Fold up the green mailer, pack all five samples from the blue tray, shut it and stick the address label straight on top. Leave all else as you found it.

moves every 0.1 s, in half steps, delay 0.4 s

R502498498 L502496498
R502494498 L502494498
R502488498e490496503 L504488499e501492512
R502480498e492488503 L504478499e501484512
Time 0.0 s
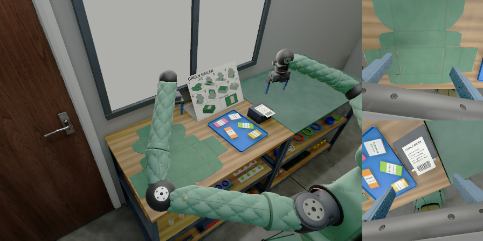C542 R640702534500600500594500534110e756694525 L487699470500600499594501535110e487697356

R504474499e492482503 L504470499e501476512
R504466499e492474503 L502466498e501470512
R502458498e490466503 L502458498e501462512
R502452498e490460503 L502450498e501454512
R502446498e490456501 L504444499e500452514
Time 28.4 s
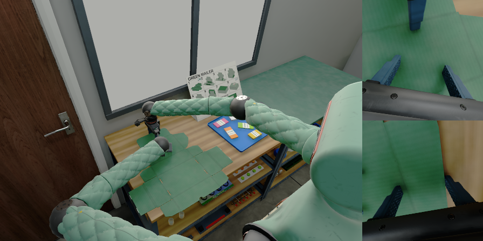C542 R459761492502600497443504582082e577674459 L474760465494582557600500510080e419683326

R518466472487500490500
R518476472489500493500
R517490474
R517508474500498500500
R519520474507500505500e514510504
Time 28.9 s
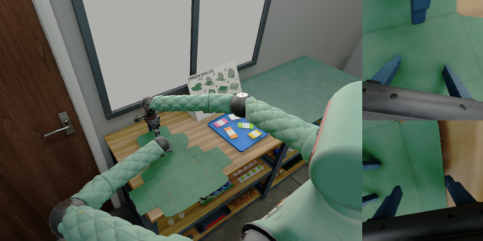C542 R461752490508599488443514581082e576671459 L474760465494582556600500510080e418683326

R517526478511500509500e522514505
R516526484513498510500e514518504
R512522485509500507500
R510518487505500505500
R507512491
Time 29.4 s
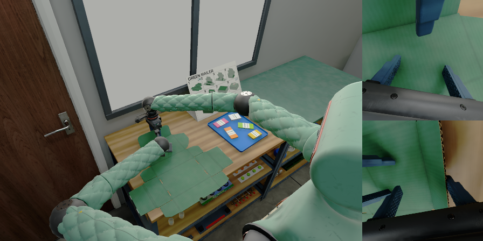C542 R464751484508599488444514581081e582670462 L474760465494582557600500510080e419683326

hold
hold
R502498496500500500500
hold
hold
